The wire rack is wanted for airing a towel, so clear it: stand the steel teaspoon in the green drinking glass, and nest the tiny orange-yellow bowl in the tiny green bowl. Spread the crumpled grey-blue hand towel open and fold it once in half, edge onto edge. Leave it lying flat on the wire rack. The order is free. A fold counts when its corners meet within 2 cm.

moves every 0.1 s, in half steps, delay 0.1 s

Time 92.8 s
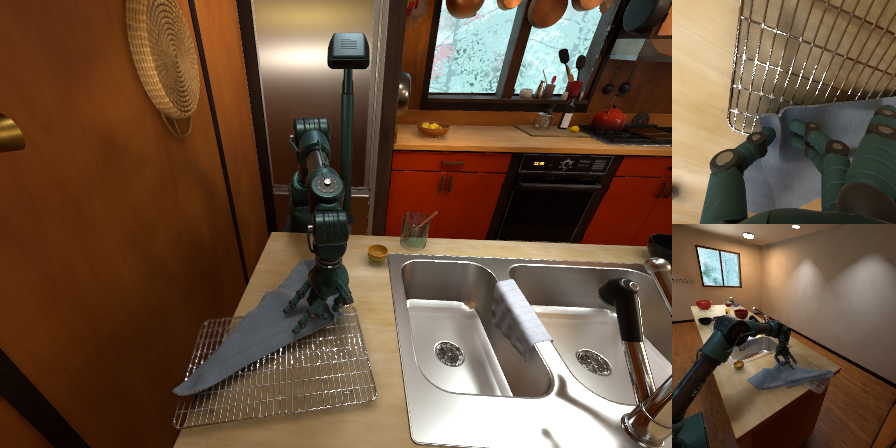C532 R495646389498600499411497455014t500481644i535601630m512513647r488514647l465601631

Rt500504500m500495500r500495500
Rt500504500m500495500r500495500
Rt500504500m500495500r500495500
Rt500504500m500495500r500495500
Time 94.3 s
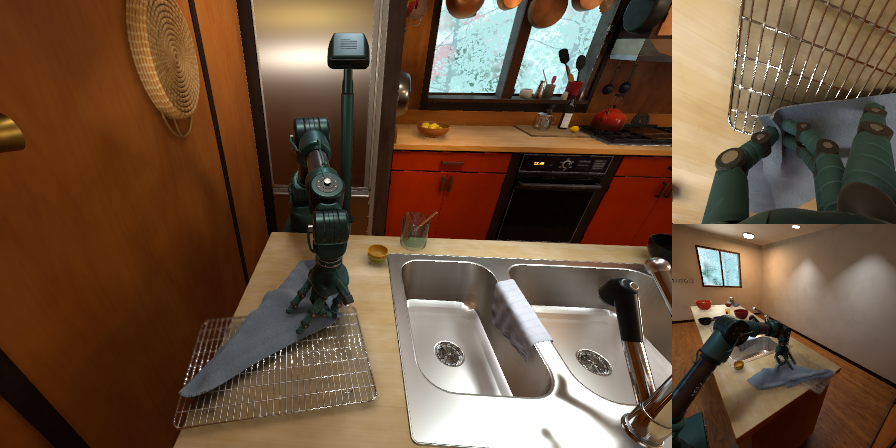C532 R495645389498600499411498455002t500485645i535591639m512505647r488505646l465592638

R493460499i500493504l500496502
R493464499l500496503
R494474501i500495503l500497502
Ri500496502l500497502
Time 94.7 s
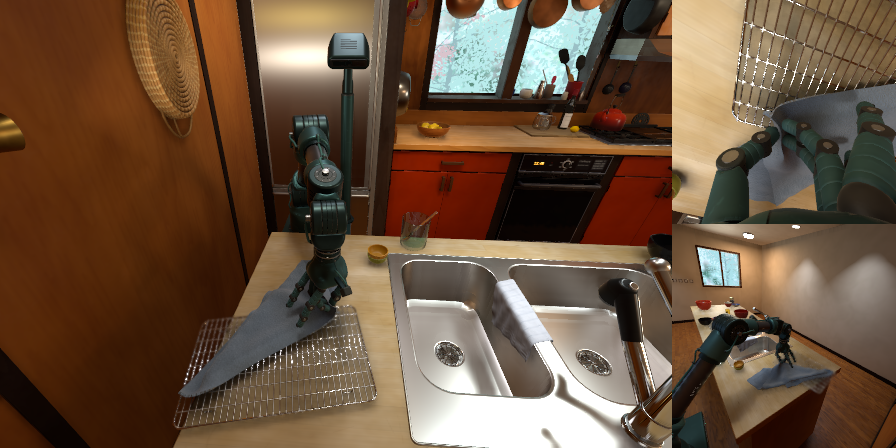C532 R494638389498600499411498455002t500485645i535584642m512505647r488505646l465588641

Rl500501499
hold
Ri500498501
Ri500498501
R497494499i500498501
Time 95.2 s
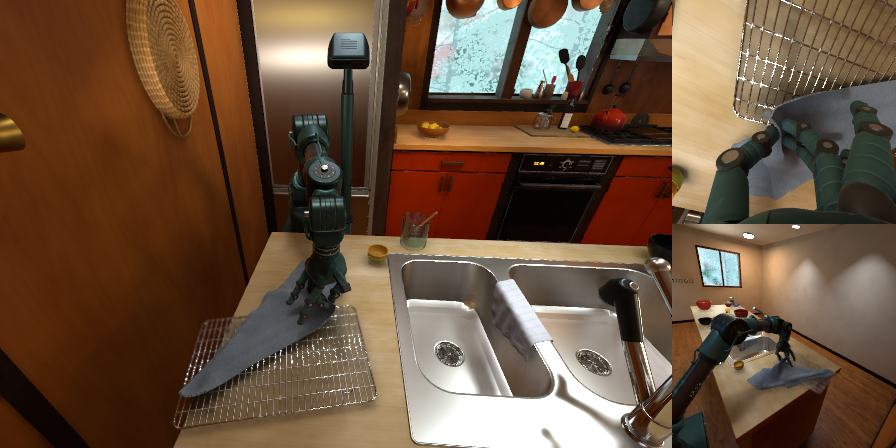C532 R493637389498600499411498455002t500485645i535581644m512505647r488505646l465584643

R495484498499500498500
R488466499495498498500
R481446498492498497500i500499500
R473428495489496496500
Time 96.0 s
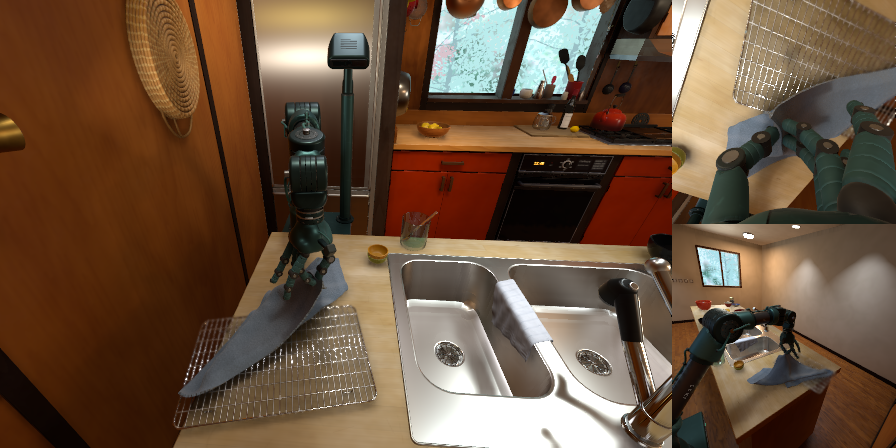C532 R483612386501599485412494452002t500485645i535578645m512505647r488505646l465584643

R454412480479498499500
R459420476480500501500
R472434471484504499500
R494456465487508495500
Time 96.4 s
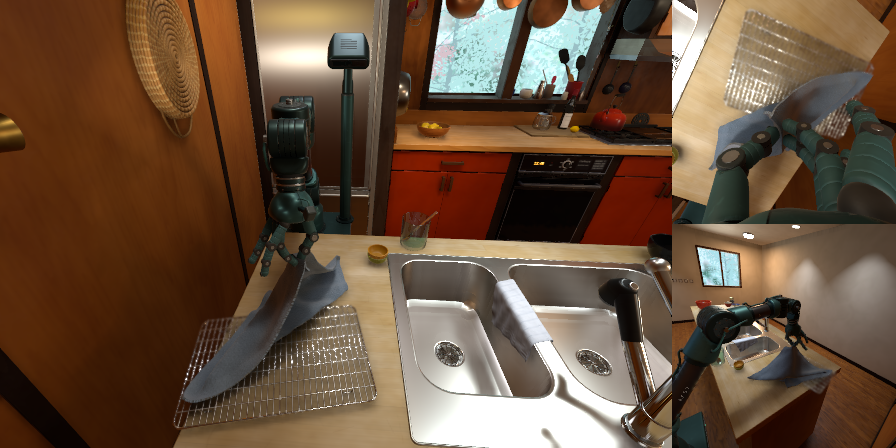C532 R475595381502596472412488454002t500485645i535578645m512505648r488505647l465584643

R521482461490514494500
R547508455494518492500
R564532453497520490500
R570552452499522489500
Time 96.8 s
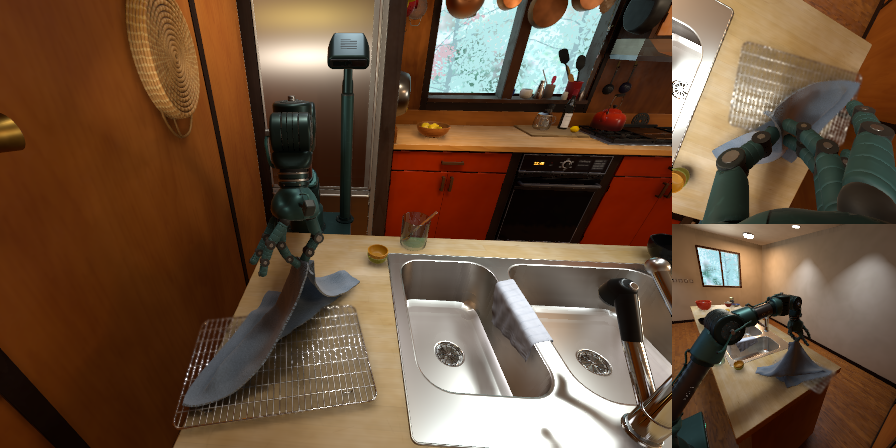C532 R483595372503595468407491465002t500485645i535578645m512505648r488505647l465584643

R570560456502520490500
R565566461505518491500
R560570464505516493500
R555572466506514495500
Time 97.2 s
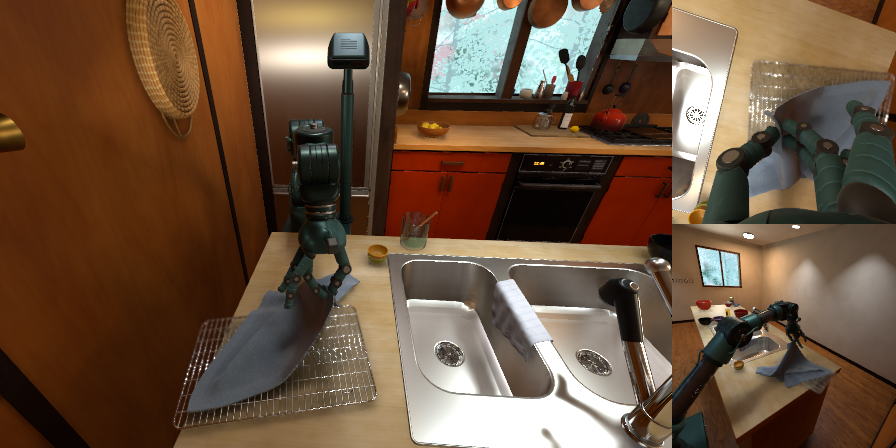C532 R497609363505595470403498478002t500485645i535578645m512505648r488505647l465584643

R547570468504512496500
R539568472503510496500
R530562474503508496500
R526564476503506496500
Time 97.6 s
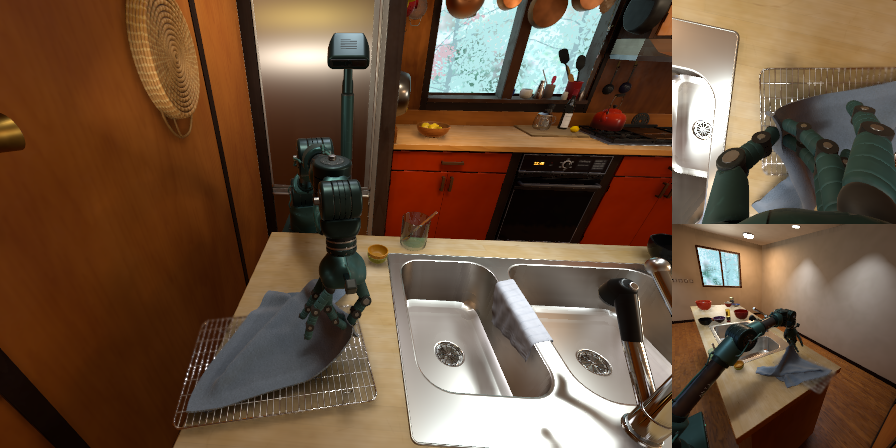C532 R506623357505596473401501485002t500485645i535578645m512505648r488505647l465584643

R524562477503506496500
R524558477501506497500
R521554479502506499500
R515540486502504499500
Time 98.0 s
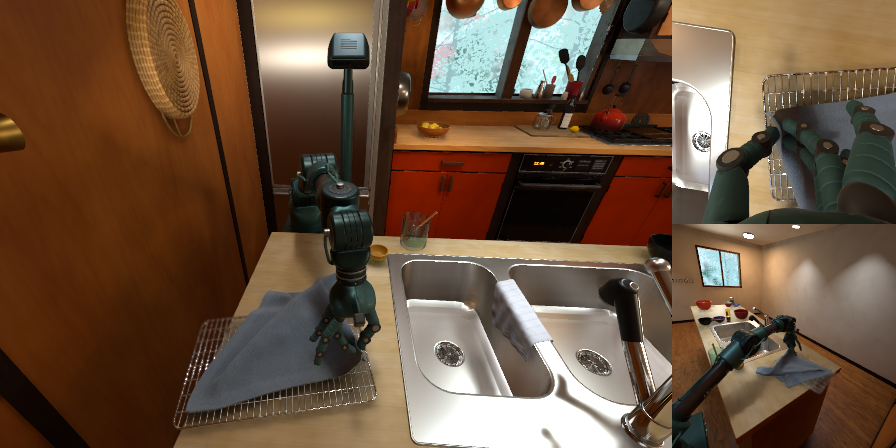C532 R511635353506596474401503490002t500485645i535578645m512505648r488505647l465584643

R509528491
R505514493
hold
R500502500
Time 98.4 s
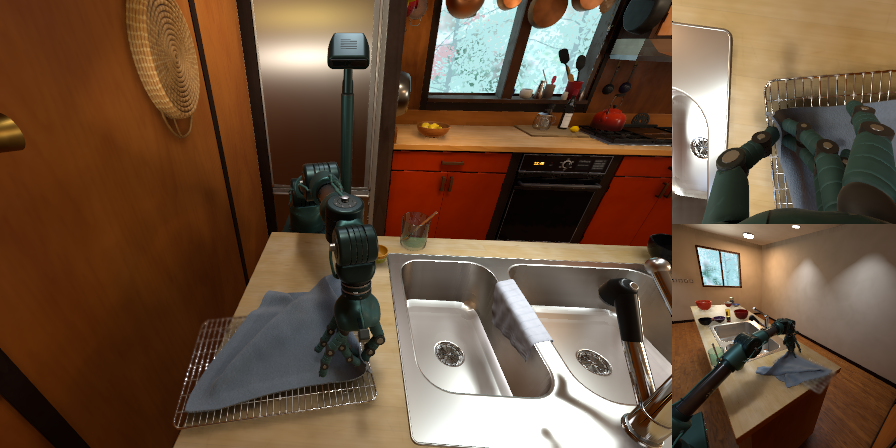C532 R512639351506596474401503490002t500485645i535578645m512505648r488505646l465584643

hold
hold
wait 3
R501502497
R502506495
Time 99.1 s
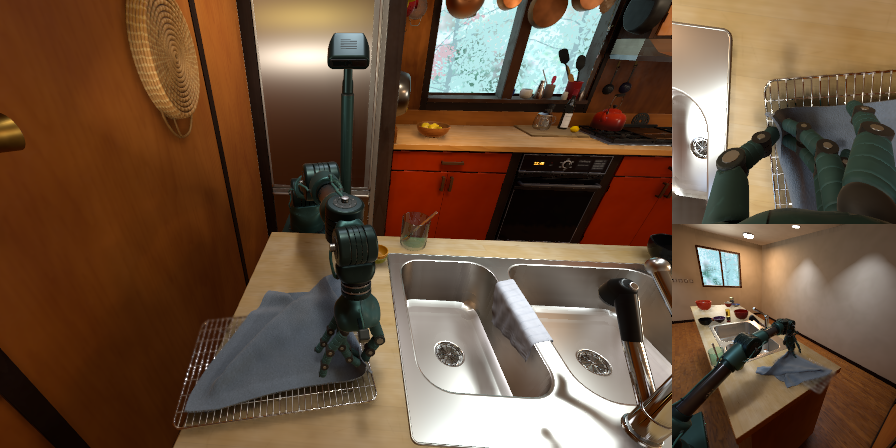C532 R512639351506596474401503490002t500485645i535578645m512505648r488505647l465584643

R503510492502502499500
R504512489
R504510489500500500500
R503508492
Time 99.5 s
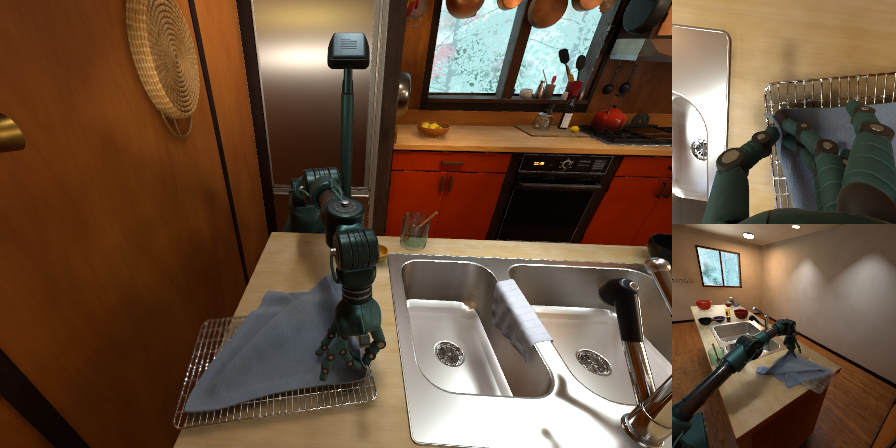C532 R513641350506597475400504491002t500485645i535578645m512505648r488505646l465584643

hold
hold
hold
hold
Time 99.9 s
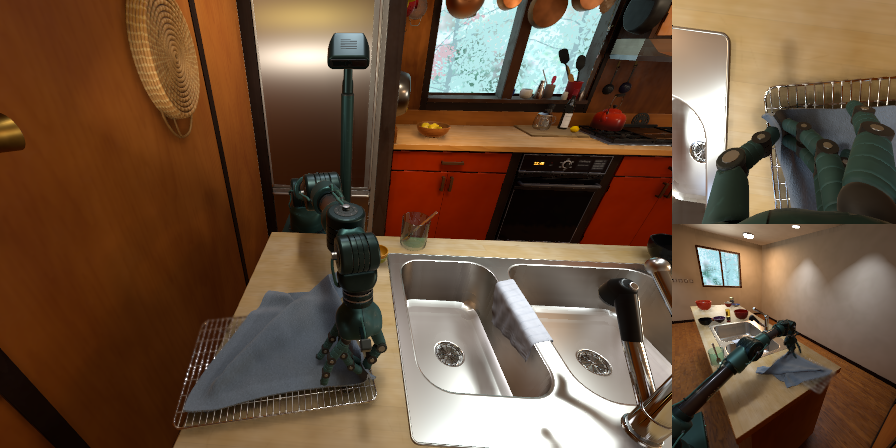C532 R513642349506597475400504491002t500485645i535578645m512505648r488505647l465584643

Rt500513495i500503499m500489495r500492496l500503498
Rt500505497i500511495m500499497r500500498l500511493
Rt500497499i500520488m500510499r500510500l500517488
Rt500493499i500518488m500513499r500513500l500515489
Rt500492500i500513491m500513499r500513500l500509493
Ri500508493m500507500r500507500
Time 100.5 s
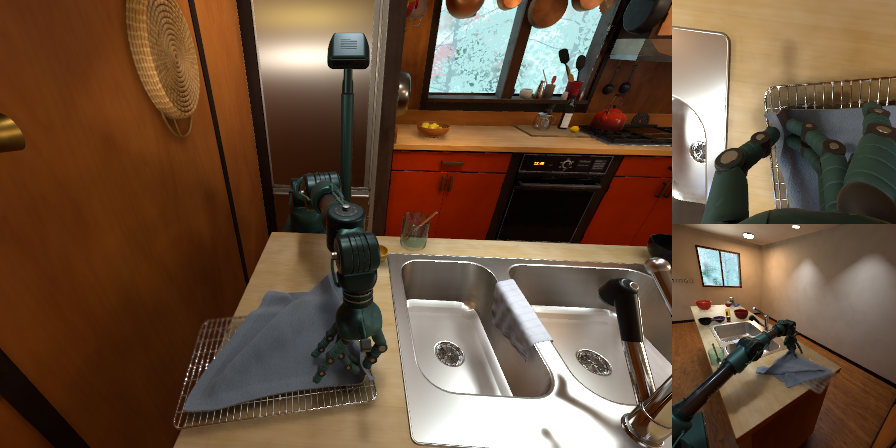C532 R513642349506597475400504491014t500483644i535596634m512515646r488515646l465598634

Rt500497500l500504496
hold
R502494499t500496500m500503500r500504500l500503497
R504484500497500499500t500492500i500501500m500507500r500507500l500503498
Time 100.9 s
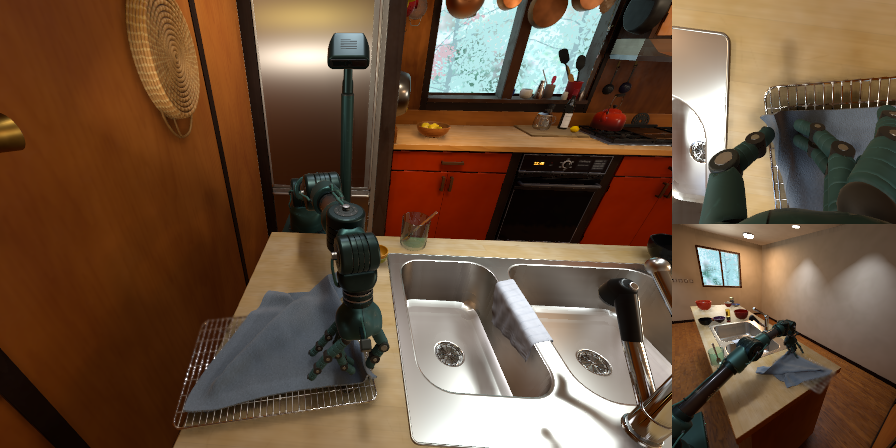C532 R513642349506597475400504491023t500479644i535602629m512520646r488519646l465599632

R505470502t500491500m500508500r500508500
R508456503497500499500l500503497
R507456501497500499500t500496500
R507462501496500500500
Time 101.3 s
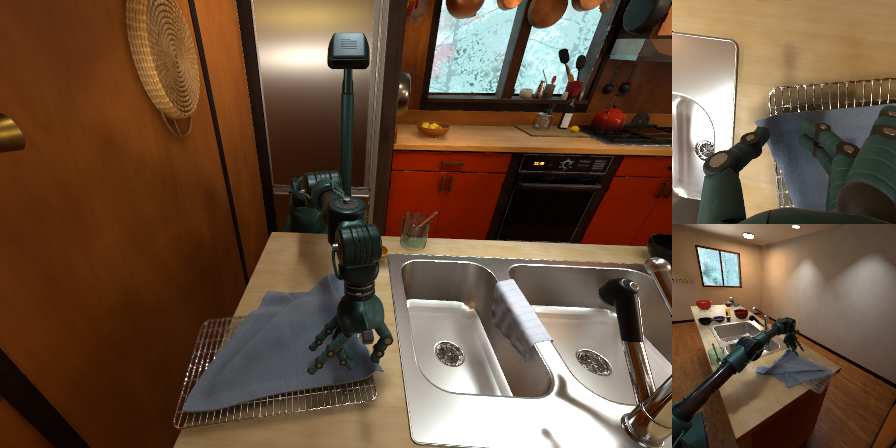C532 R514635349506596473401504491038t500471644i535603629m512527646r488527646l465602630

R503478501
R503488501
R500498500
hold
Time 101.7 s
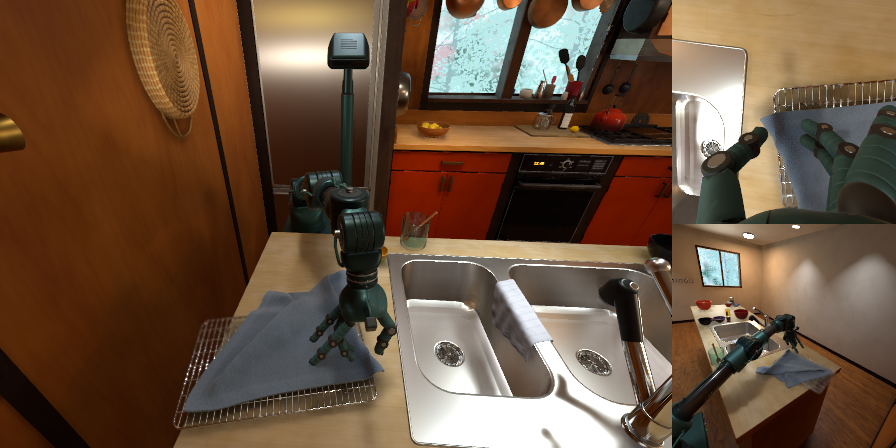C532 R515631349506596471401504491040t500470644i535603629m512528646r488528646l465603629

hold
R493494508501494502500
R480488519500488504500
R464480536497478508500
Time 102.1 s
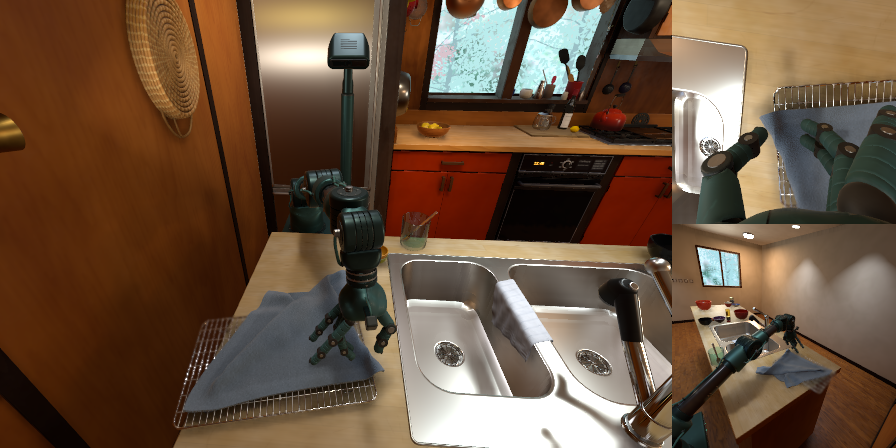C532 R513630351506596472401502487040t500470644i535603629m512528646r488528646l465603629

R450480552499468512500
R433480567499460516500
R426488572500456518500
R420490582501450520500
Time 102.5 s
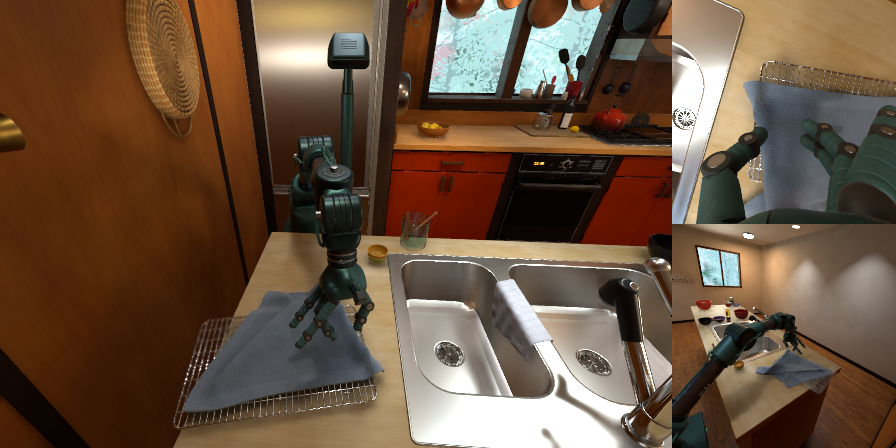C532 R500626363504596472409492460040t500470644i535603629m512528646r488528646l465603629

R416498584501446520500
R415498589502444521500
R412500588503446521500
R414502587503446521500
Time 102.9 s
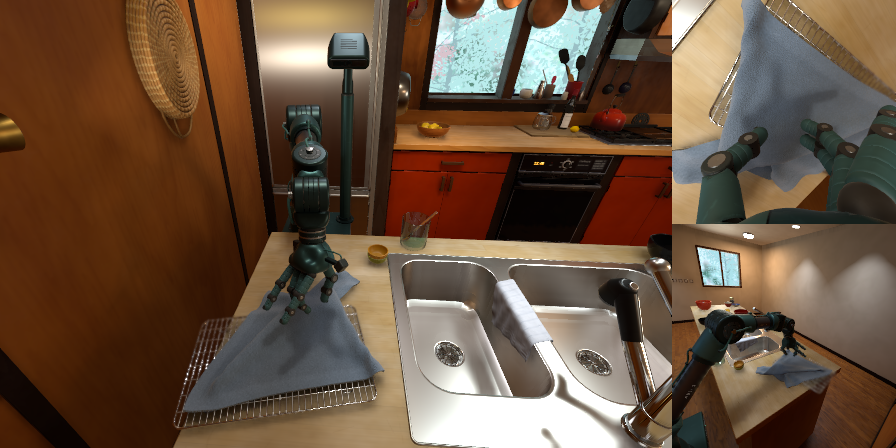C532 R482626381500596473433480429040t500470644i535603629m512528646r488528646l465603629

R413506585504446518500
R418520583504448518500
R424534576504452516500
R435544563504458513500
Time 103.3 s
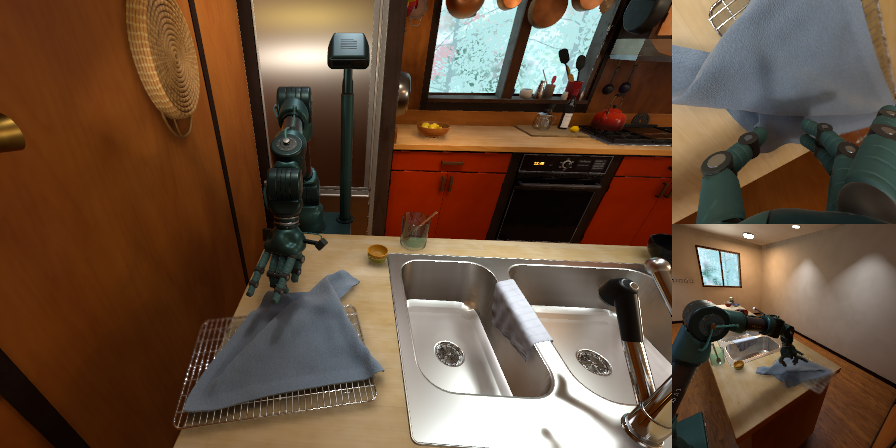C532 R465630399498597475467475409040t500470644i535603629m512528646r488528646l465603629

R449548550504468512500
R464546536504478507500
R478532524503486505500
R488518512
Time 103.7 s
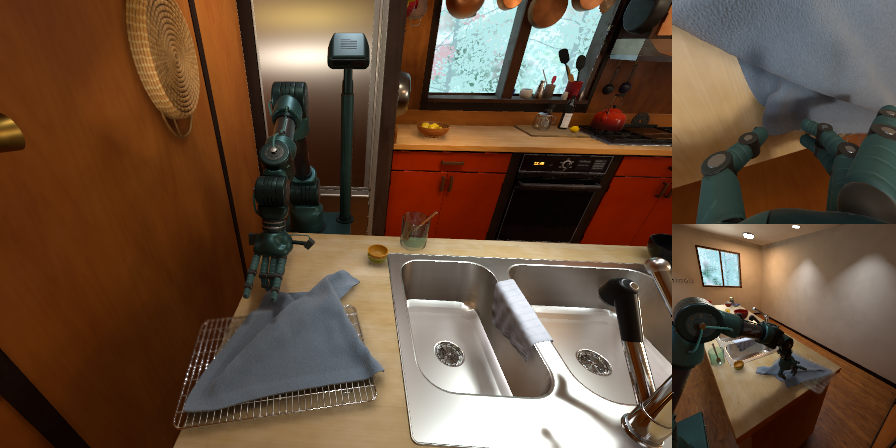C532 R457639407497597476485476404040t500470644i535603629m512528646r488528646l465603629

hold
R500500500500500500500
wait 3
R497510499502500499500
R497520499506500499500
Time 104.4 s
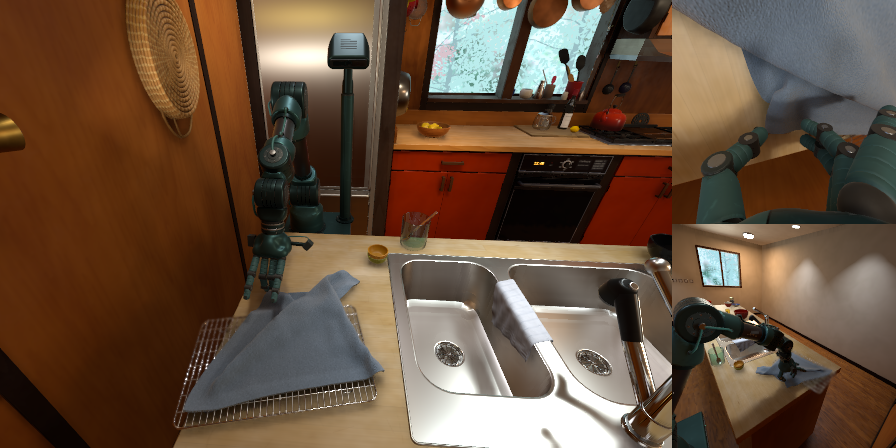C532 R457639407497597476486476404040t500470644i535603629m512528646r488528646l465603629

R495534498511500499500
R495540498513500498500
R493540499510500497500
R496532500506500499500
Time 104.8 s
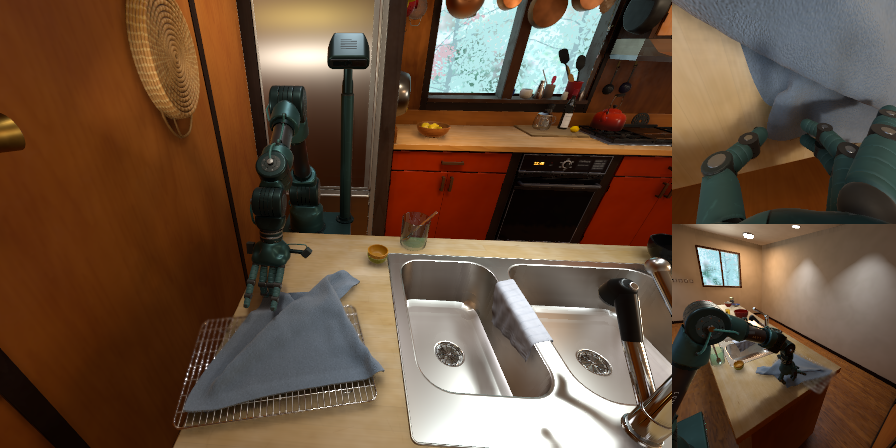C532 R455647407498599484486483402040t500470644i535603629m512528646r488528646l465603629

R500522500
R502514499
hold
hold
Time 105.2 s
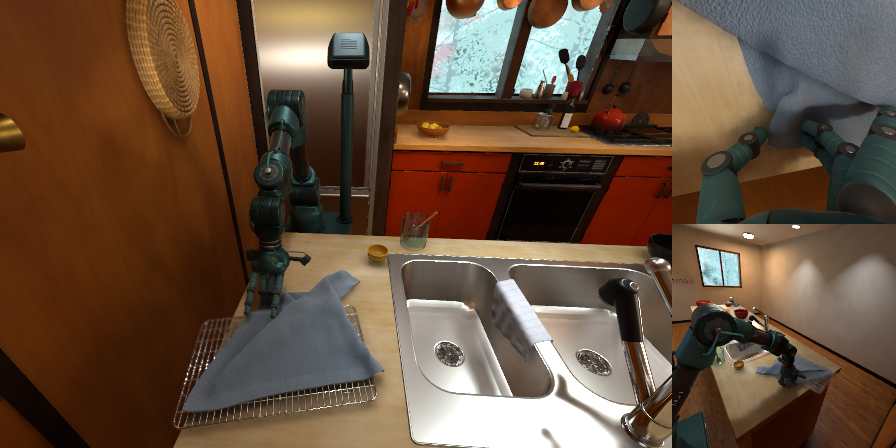C532 R455650407498599486486486402039t500470644i535603629m512528646r488528646l465603629

Rt500501500m500499500r500499500
Rt500504500m500495500r500496500
hold
Rr500496500
Rt500504500m500495500r500496500
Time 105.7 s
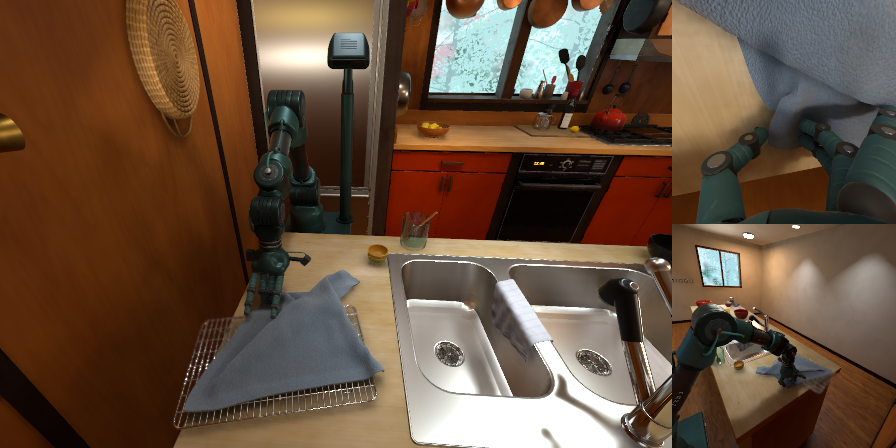C532 R455650407498599486486486402035t500472644i535603629m512524646r488525646l465603629

Rr500496500
Rt500504500m500495500r500496500
R500506500m500495500r500496500
Rm500495500r500496500
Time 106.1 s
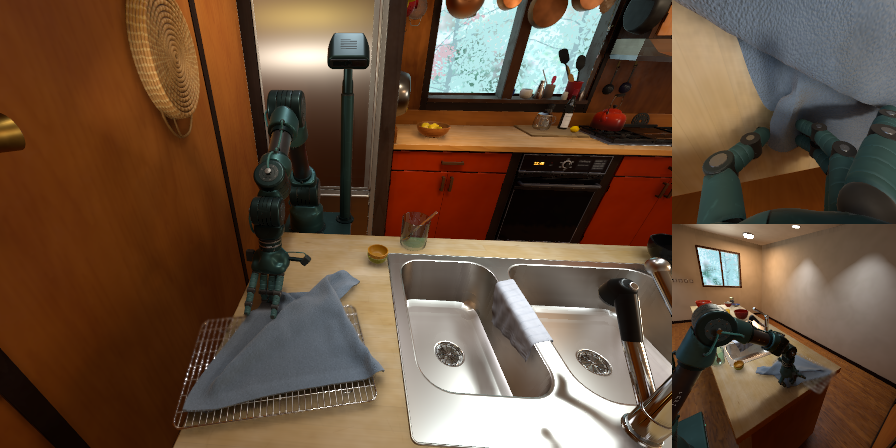C532 R455650407498599486486486402029t500474644i535603629m512521647r488521646l465603629

Rt500504501m500495500r500496501
Rm500494500r500496501
Rt500504501m500494500r500495500
Rt500505500m500494499r500493499
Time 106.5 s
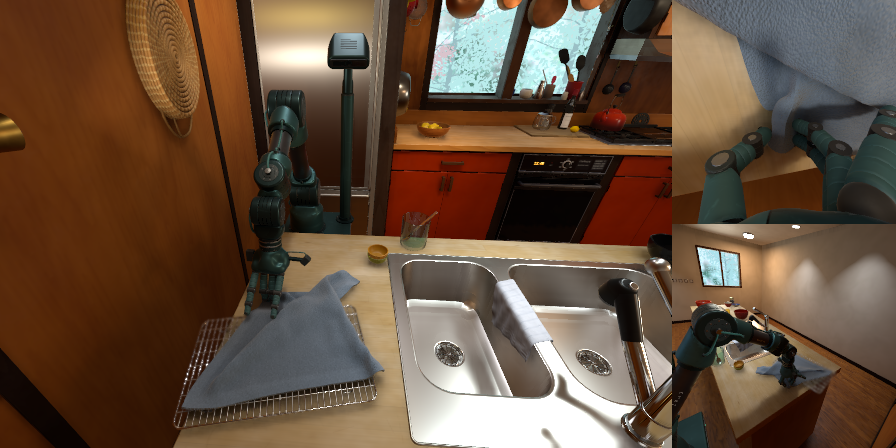C532 R455650407498599486486486402023t500475644i535603629m512516647r488517647l465603629

Rt500505500m500493499r500493499
Rt500506500m500493500r500494500
Rm500494500r500494500
Rt500505500m500494500r500494500
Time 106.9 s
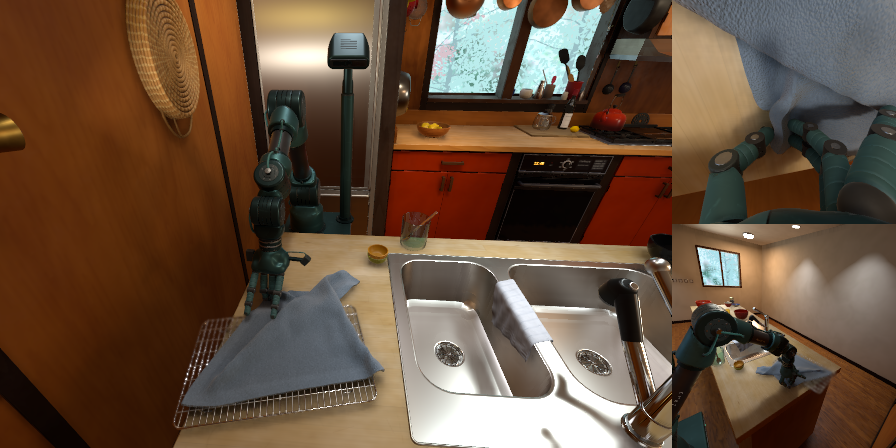C532 R455650407498599486486485402014t500479645i535603629m512511647r488512647l465603629

Rt500505500m500493499r500493499
Rt500506500m500492499r500493499
Rt500506500m500497499r500493499
Rt500507499r500498499
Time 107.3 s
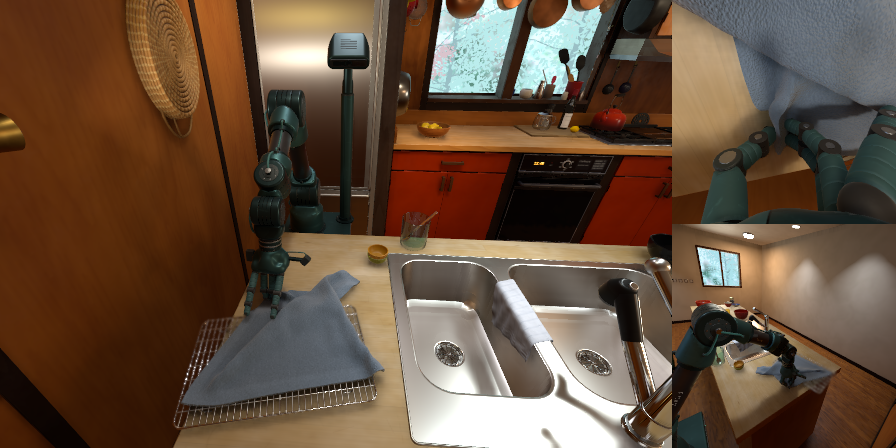C532 R455650407498599485486485402007t500483646i535603629m512509648r488508648l465603629

Rt500507497m500492497r500494497l500499501
Rt500511495i500496503m500488495r500489495l500495505
Rt500514493i500493506m500484493r500486494l500494505
Rt500514494m500485494l500494505
R501502502i500494505l500494505
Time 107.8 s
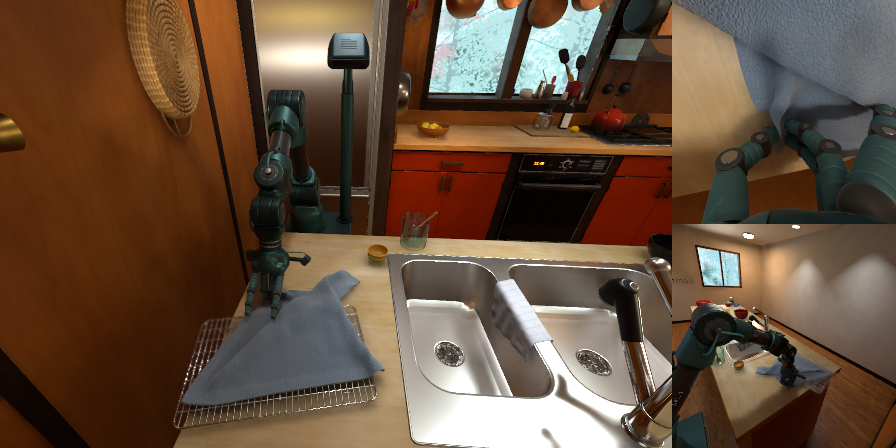C532 R455650407498599485486485402003t500485644i535598634m512507647r488506647l465597634

R501494502i500494505l500494505
R502476499i500493505l500493505
R503458496
R504442496i500496502
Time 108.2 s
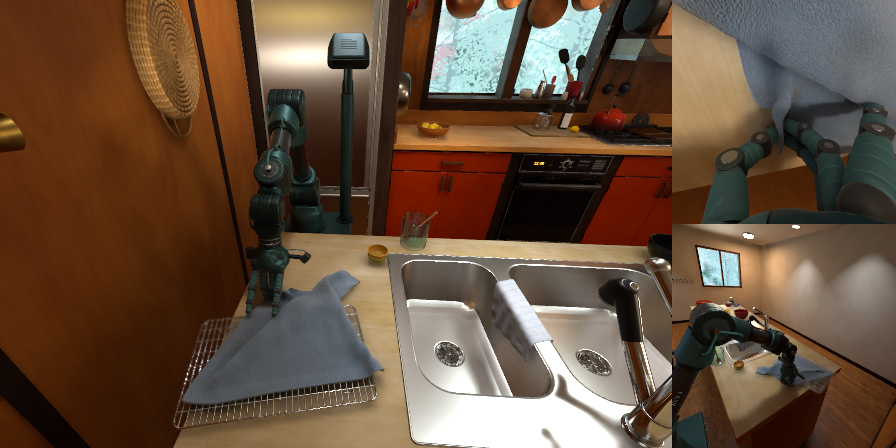C532 R455645407498599485486485402003t500485644i535591639m512506648r488506647l465590639

R504436494i500496502l500496502
R502444495i500496503l500496503
R500462496i500494503l500495503
R501480497i500496502
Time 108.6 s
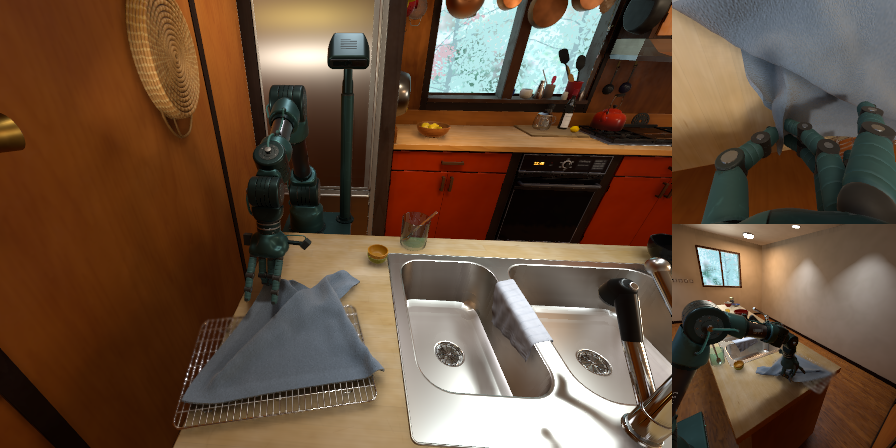C532 R456634406498599485486485402003t500485644i535586642m512506648r488506647l465586642

R502492499i500499500l500500499
Ri500498501l500500499
Ri500496502l500498501
Ri500496502l500495502
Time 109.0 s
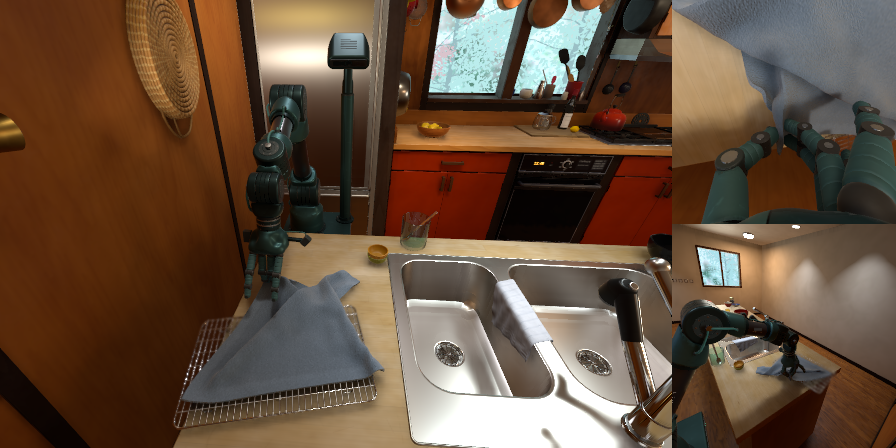C532 R456633406498599485486485402003t500485644i535582644m512506648r488506647l465584642

R498492496500498500500l500495503
R500482491500496500500i500498501
R501468484502494499500l500497501
R503458479503490501500l500499500
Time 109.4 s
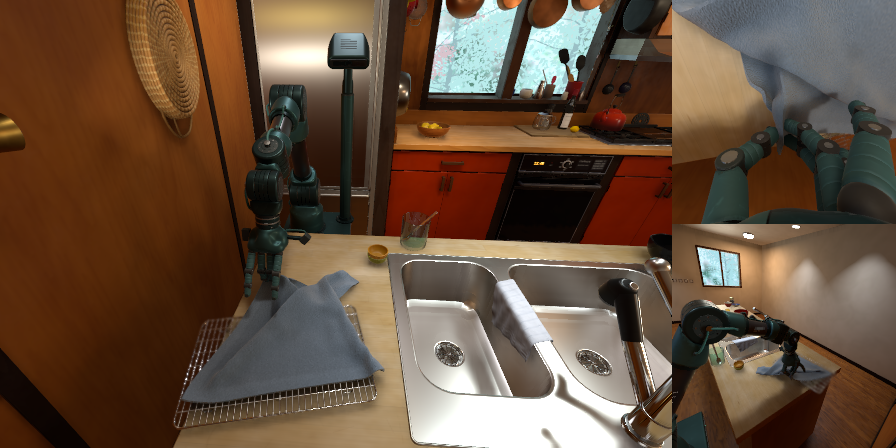C532 R456630404498599486489486402003t500485644i535579645m512506648r488506647l465579645

R502444472503488501500
R503432465501484502500l500500499
R500428460498482501500
R501428457496482502500
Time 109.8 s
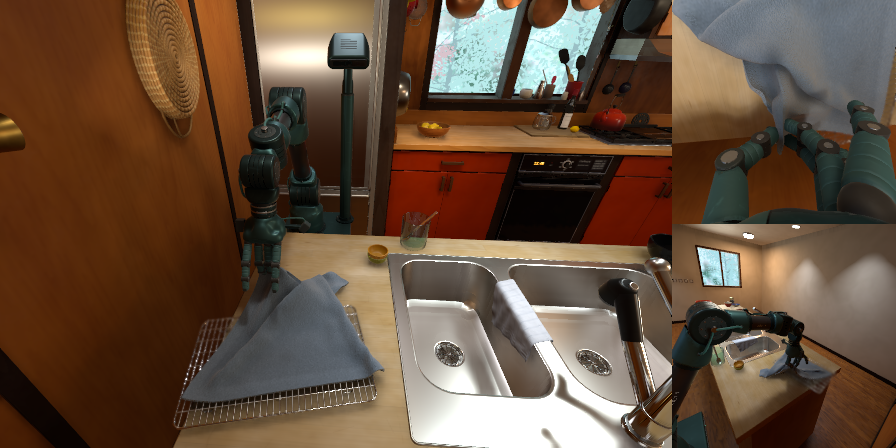C532 R457616397499599486499486401003t500485644i535579645m512506648r488506647l465577645

R498430456493480504500
R498432454489478505500l500500501
R497436453485478505500
R496440451483478506500
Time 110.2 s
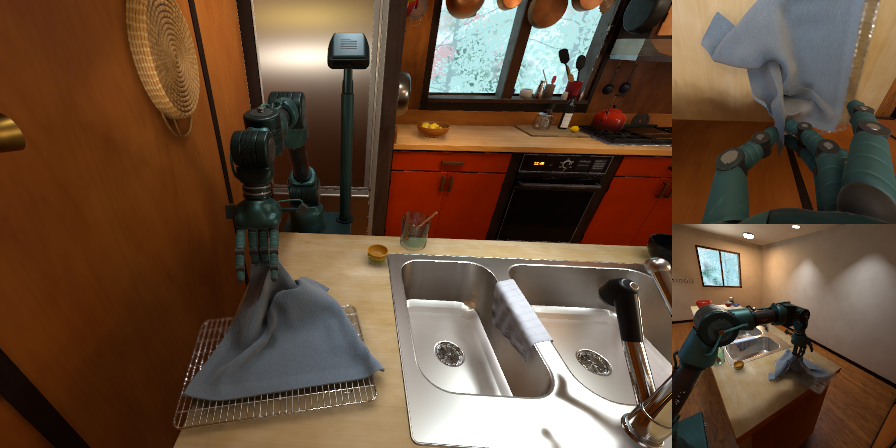C532 R456602387498598479515479403003t500485644i535579645m512506648r488506647l465578645

R494448456483480506500
R496456464487482504500
R497468475490488503500
R496480484493492504500
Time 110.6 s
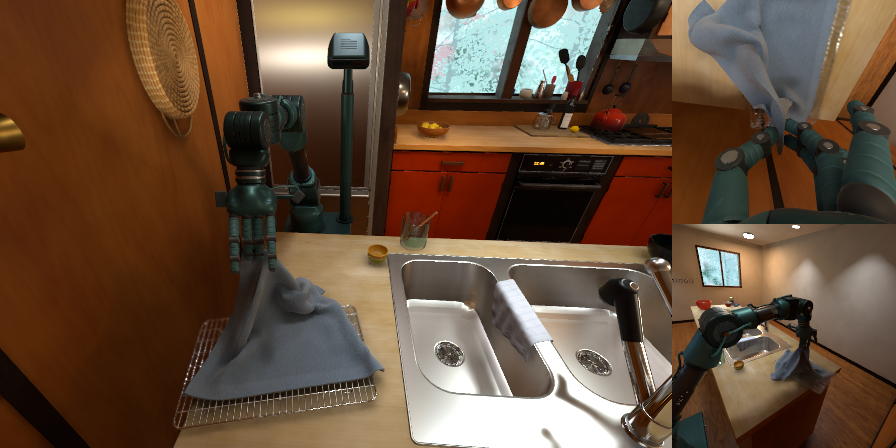C532 R455592379498595469528471408003t500485644i535579645m512506648r488506647l465577645

R498490492496496502500
hold
hold
hold
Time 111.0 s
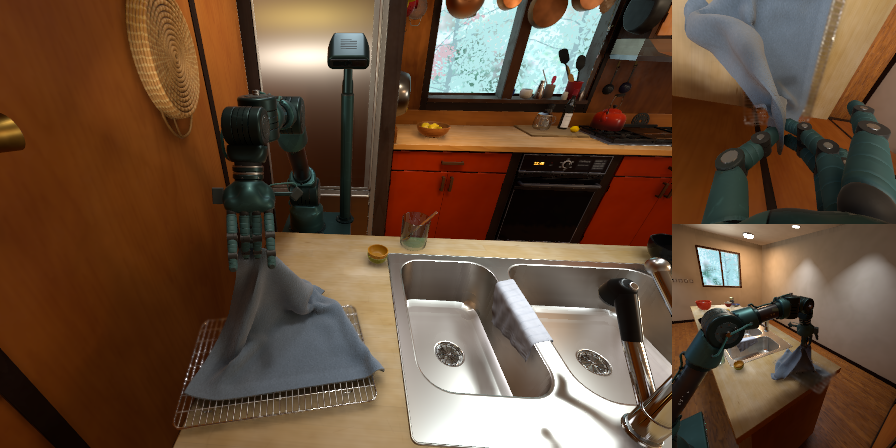C532 R455591378498595468529470409003t500485644i535579645m512506648r488506647l465577645

hold
hold
hold
hold
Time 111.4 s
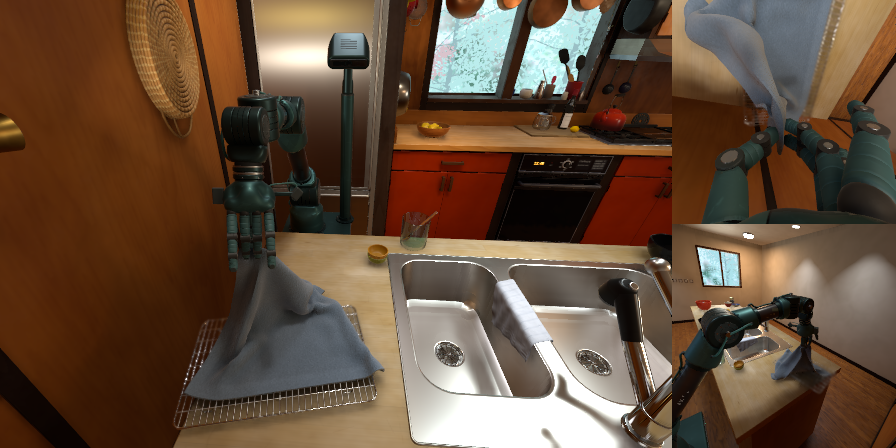C532 R455591378498595468529470409003t500485644i535579645m512506648r488506647l465577645

R497506508
R493514517504498500500
R486522531509498500500
R483532542513498500500
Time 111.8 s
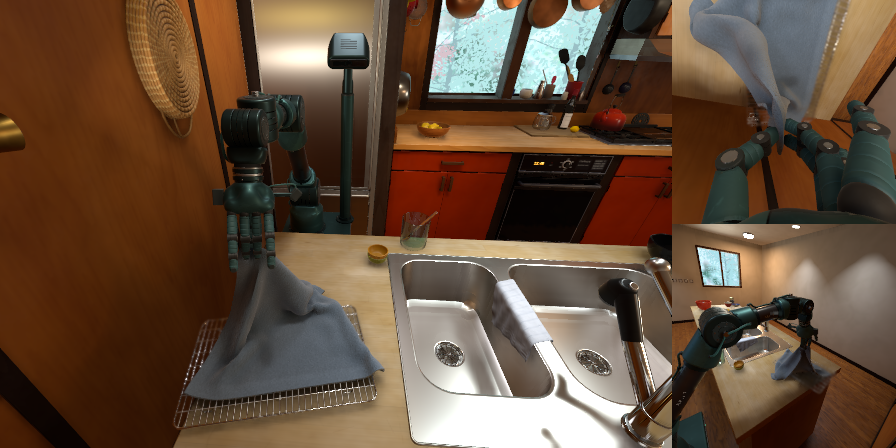C532 R454594382498596471530473409003t500485644i535579645m512506648r488506647l465577645

R477540556516496501500
R470550562518496500500
R464554562518498500500
R462558559518498500500
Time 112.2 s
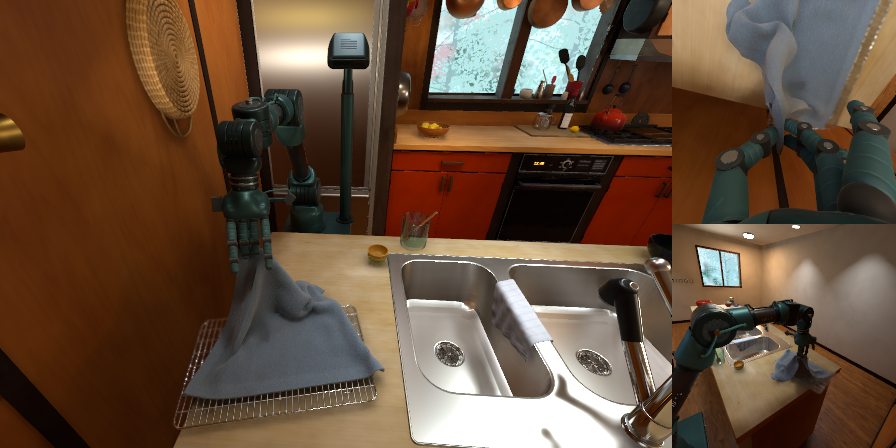C532 R448604394499598482532483407003t500485644i535579645m512506648r488506647l465577645

R457560553518498500500
R452562548517496498500
R450564543515498499500
R450564538513498500500
